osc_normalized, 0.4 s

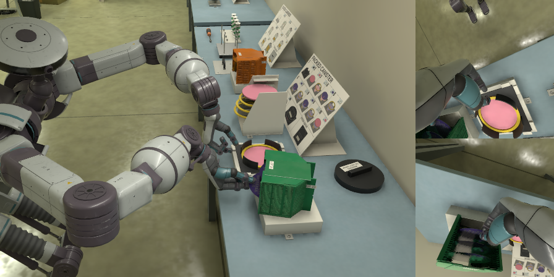R 841 -238 102, 96 -27 -6, 0 20 -98, 0, tips 22 50 153, 26 65 154, 9 54 82. L 810 -9 87, 77 -1 -64, 62 22 75, 3, tips 21 -41 153, 24 -75 155, 9 -54 92. Base. Camera 625 -1220 933, 7 83 -55, 100 -8 0

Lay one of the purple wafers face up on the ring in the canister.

[-0.421, 0.123, 0.006, 0.000, 0.000, 0.000, 1.00, 0.000, 0.000, 0.000, 0.000, 0.000, 0.000, 0.000, 0.013, -0.016, -0.085, 0.514, 0.004, 0.015, -0.288, -0.013, 0.95, 0.000, 0.000, 0.000, 0.000, 0.000, 0.000, 0.000, 0.000, 0.000, 0.000, 0.000, 0.000]
